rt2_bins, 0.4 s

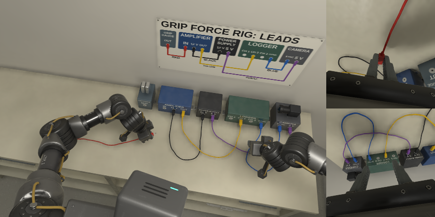R 510 -332 210, 53 6 -85, -11 99 0, 55. L 533 111 68, 15 -27 -95, 86 50 0, 13. Base. Camera 57 -42 1235, 47 9 -88, 18 -98 -1

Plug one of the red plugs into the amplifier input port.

0 128 128 128 128 128 128 128 149 123 128 128 128 172 235 128 128 128
